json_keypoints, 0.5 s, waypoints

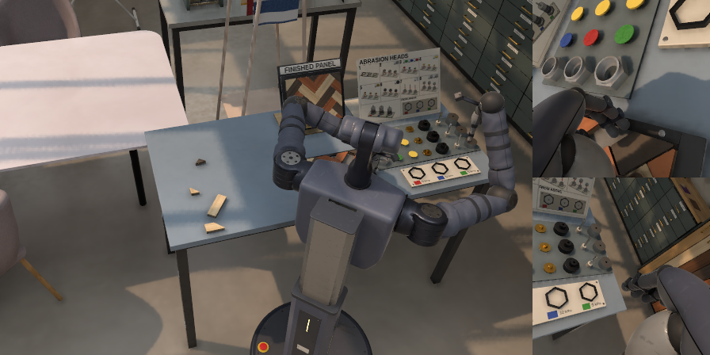R 572 -255 361, 0 0 -100, 100 0 0, 96, tips 15 -12 123, 21 106 124, 4 106 125, -13 107 122, -28 104 102. L 517 48 35, -13 0 -99, -99 -1 13, 48, tips 15 -15 124, 24 -79 126, 6 -78 125, -10 -41 63, -21 -39 57. Base. Camera -1034 -210 1530, 63 29 -72, 47 -88 5
{"right": {"points": [571.7, -254.5, 480.7, 513.6, -254.5, 360.7, 629.6, -254.6, 360.7], "thumb": [15.0, -12.0, 123.1], "index": [21.1, 105.7, 124.2], "middle": [4.0, 106.2, 125.3], "ring": [-12.5, 106.7, 121.6], "little": [-28.2, 104.4, 102.2]}, "left": {"points": [532.7, 48.3, 153.4, 482.9, 47.5, 39.1, 550.3, 48.4, 30.0], "thumb": [15.1, -15.1, 124.3], "index": [23.7, -78.7, 125.6], "middle": [6.4, -77.6, 125.4], "ring": [-9.7, -41.1, 63.3], "little": [-21.5, -39.4, 57.2]}, "base": [0.0, 0.0, 0.000]}

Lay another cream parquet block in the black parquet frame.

{"right": {"points": [572.2, -253.9, 481.2, 514.1, -253.9, 361.3, 630.1, -254.0, 361.2], "thumb": [14.9, -11.9, 123.1]}, "left": {"points": [507.4, 65.5, 179.5, 473.4, 60.5, 59.6, 541.1, 70.8, 59.5], "thumb": [15.0, -15.8, 124.3], "index": [23.7, -78.6, 125.6], "middle": [6.3, -78.4, 125.4], "ring": [-9.6, -40.2, 66.0], "little": [-21.3, -39.2, 59.9]}}
